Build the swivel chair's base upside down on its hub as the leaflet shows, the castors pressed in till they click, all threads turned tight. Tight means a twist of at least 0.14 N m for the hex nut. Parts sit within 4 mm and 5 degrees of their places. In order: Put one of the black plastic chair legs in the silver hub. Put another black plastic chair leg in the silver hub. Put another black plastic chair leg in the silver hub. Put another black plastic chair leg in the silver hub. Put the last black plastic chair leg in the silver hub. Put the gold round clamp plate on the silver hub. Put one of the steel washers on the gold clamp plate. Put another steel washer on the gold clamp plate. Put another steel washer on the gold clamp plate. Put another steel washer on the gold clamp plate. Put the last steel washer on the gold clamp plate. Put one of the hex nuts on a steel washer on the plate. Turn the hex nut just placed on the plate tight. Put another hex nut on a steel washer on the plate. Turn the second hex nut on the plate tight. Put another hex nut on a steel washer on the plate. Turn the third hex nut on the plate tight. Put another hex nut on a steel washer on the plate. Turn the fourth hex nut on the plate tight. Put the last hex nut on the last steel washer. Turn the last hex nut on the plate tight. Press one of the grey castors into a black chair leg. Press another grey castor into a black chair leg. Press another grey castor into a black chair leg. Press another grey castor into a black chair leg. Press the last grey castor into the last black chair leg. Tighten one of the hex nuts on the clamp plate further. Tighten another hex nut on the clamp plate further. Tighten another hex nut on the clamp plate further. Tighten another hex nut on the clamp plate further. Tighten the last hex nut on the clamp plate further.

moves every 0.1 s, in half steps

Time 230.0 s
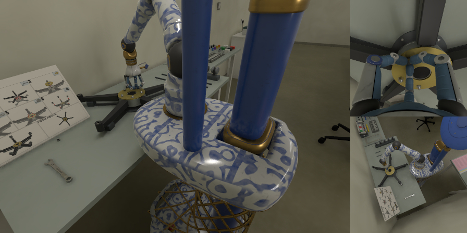C534 R436610491500600500514500401008t500489631i512504632m491508632e485493452

R501498502500612500500
R500498500500612500500
R500498500500612500500
R500498500502612499500m524480468
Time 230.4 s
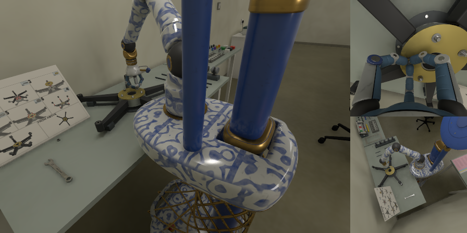C534 R436610491500600500437500422008t500489631i512504632m491508632e478491448

R501498502502612499500
R501498502501612502500i470488468
R501498502501612502500
R501498502500612500500
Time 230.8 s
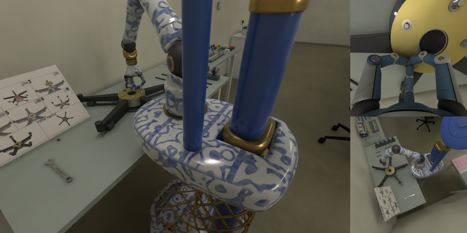C534 R436610491500600500400500503008t500489631i512505632m491508632e472490444

R500498503500612500500
R500498503501614502500
R500496503501612502500
R500496503500612500500
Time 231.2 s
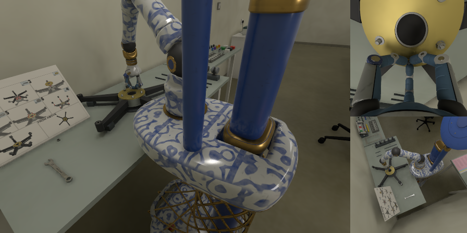C534 R436610490500600500434500575008t500489632i512504632m491508632e466490440

R500496503500612500500
R500496503502612499500
R500496503503612500500
R501496504501612502500
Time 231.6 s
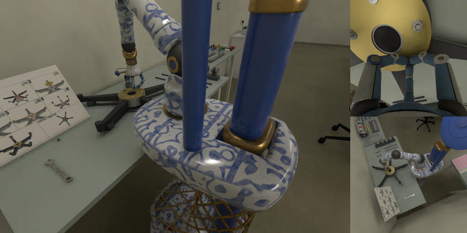C534 R436610490500600500509500600007t500489632i511504632m491508632e459491436

R501496504501612502500i470489467m524480468
R501496504500612500500
R501496504502612499500
R500496503502612499500
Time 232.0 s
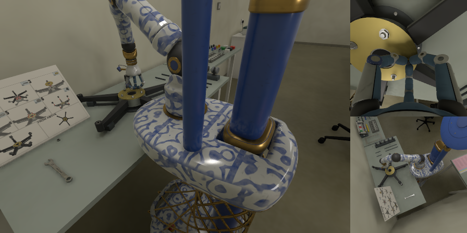C534 R436610490500600499572500569007t500488632i511504632m490507632e453493432

R500496503502612499500t501521480i470490468m524480468
R501496504501612502500
R501496504501612502500
R502496503500612500500
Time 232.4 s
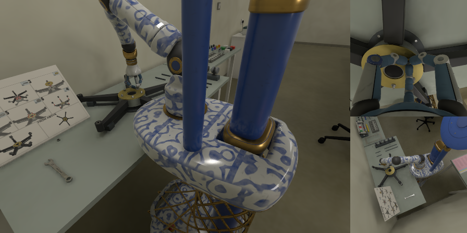C534 R436610491500600500599500484007t500489632i510505632m490507632e447496428

R500496503500612500500
R500496503500612500500m524479466
R500496503500612500500
R500496503502612499500
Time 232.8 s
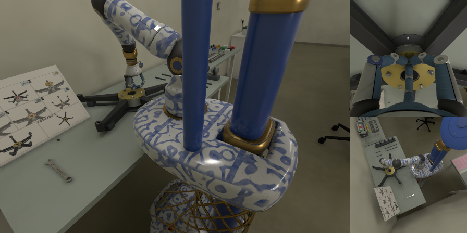C534 R437610491500600499556500417007t500489632i510505632m490507632e442500424

R500496503502606499500t500516486i476491478m522484476e473524480
R500496503500570500500t500506496i490497494m508492494
R500496503500524500500t500499500i501500500m500500501
R500496503500464500500t500498500m499500500
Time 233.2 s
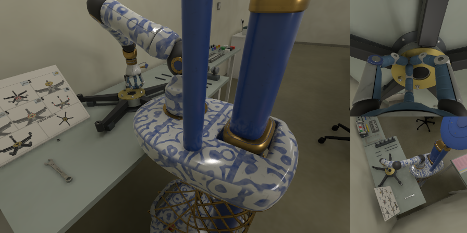C534 R436610491500600500521500402008t500489631i510506633m490508633e438503421

R500500503499414498500t500497500i502500499m498501499
R500502500499390498500t500496500i502501499m498501499
R502502499499386498500t500494500i504502499m496502499
R502500499500386500500i504502500m496502499
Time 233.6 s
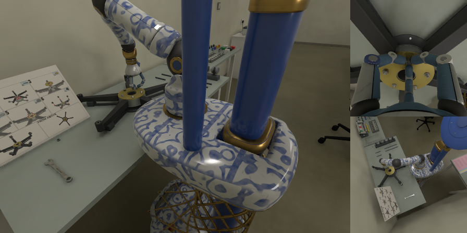C534 R436610491500600500584500445016t500484632i514508632m486509632e443499425

R502500499500388500500t500497501m497501500
R502500499500388500500m499500500
R500500500499386498500e523486515
R500500500499386498500
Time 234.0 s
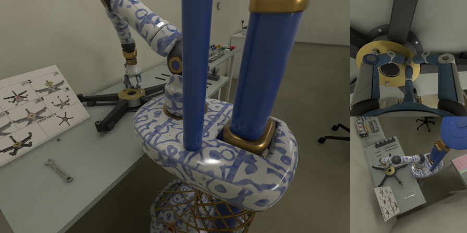C534 R436610491500600500597500524020t500482633i516509632m484510632e448495428

R500500500500388500500
R502498499500388500500m500499500
R502500499500388500500
R500500500499388498500
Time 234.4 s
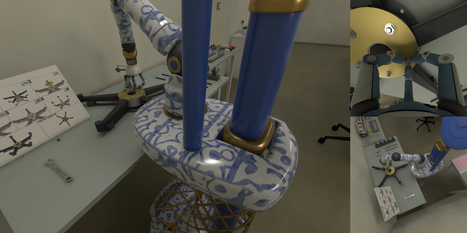C534 R436610491500600500549500587020t500482633i516509632m484509632e454492432

R500500500499386498500
R500498500499388498500
R500498500498388501500
R500500500498388501500
